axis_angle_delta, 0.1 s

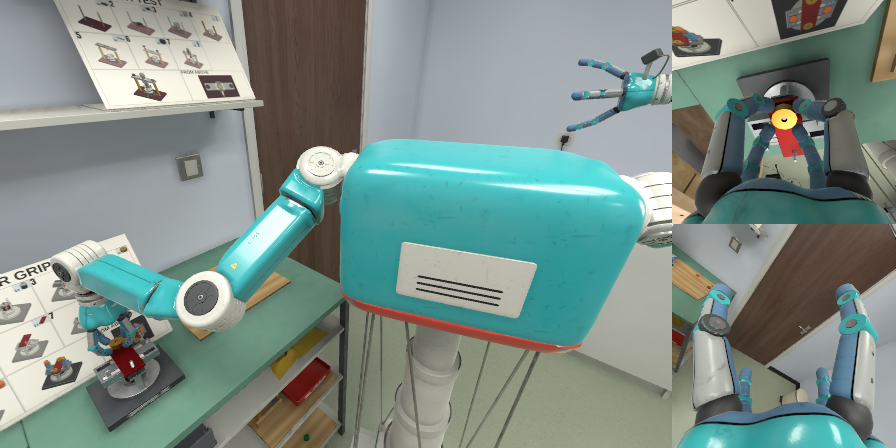R 363 -235 619, 31 94 -14, 94 -33 -8, 126, tips 0 -73 123, 72 0 123, 0 72 123, -72 0 123. L -243 687 119, 0 0 -100, 98 22 0, 33, tips 0 22 123, 23 0 123, 0 -24 123, -23 0 122. Base. Camera -559 65 668, 85 28 -45, 31 -95 1

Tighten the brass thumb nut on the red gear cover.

right position: 0.0 0.0 0.0
left position: 0.0 0.0 0.0; rotation: 0.00 0.00 1.00 27.0; gripper: 3.4; thumb: 0.0 0.2 0.1; index: 0.1 0.0 0.1; middle: 0.0 0.0 0.0; ring: -0.2 0.0 0.1
base: 0.0 0.0 0.0
